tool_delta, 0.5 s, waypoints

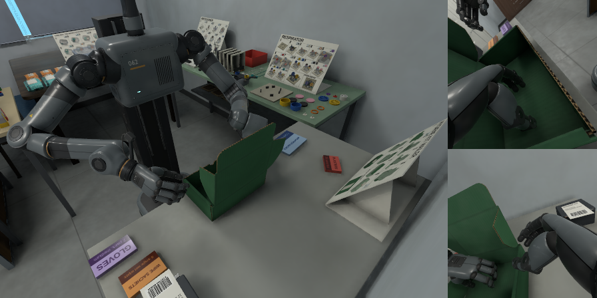R -149 507 485, 79 50 36, 43 -3 -90, 35, tips 16 21 124, 26 73 125, 6 72 125, -15 73 121. L 16 637 617, 5 100 3, 71 -6 71, 68, tips 16 -4 123, 27 -89 125, 6 -89 125, -16 -89 121. Base. Camera 1458, -2 62 78, 100 4 0

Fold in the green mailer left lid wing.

R499502501500500500499t500500499i500501500m500500500r500499500 L501501494496502500503t500500500i500500500m500497501r500500500 B500500500
